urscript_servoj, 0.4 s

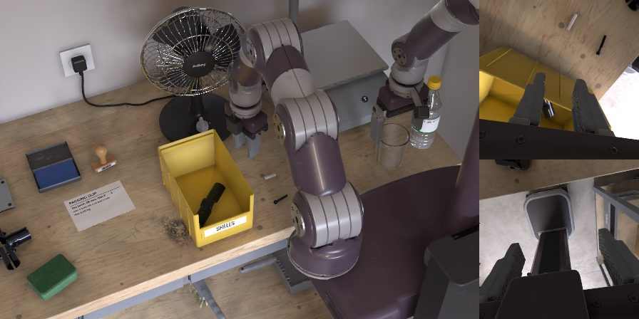R joints -13 -8 38 119 0 30 13, 311 -132 268, 0 0 -100, 0 -100 0, 94. L joints -6 44 19 85 1 32 113, 503 140 153, 1 -1 -100, -95 -31 0, 35. Torso joints 909. Camera -643 653 1469, 62 -27 -73, -41 -91 -2
servoj([-0.2239, -0.1383, 0.6700, 2.0824, 0.0032, 0.5214, 0.2208]) # right
rq_move(0) # right
servoj([-0.1053, 0.7732, 0.3231, 1.4795, 0.0178, 0.5568, 1.9789]) # left
rq_move(161) # left
set_torso([0.909])

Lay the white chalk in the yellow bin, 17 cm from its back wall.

servoj([-0.2238, -0.1393, 0.6702, 2.0835, 0.0050, 0.5209, 0.2193]) # right
servoj([-0.2676, 0.9578, 0.3023, 1.3146, 0.0022, 0.5708, 1.9242]) # left
rq_move(169) # left
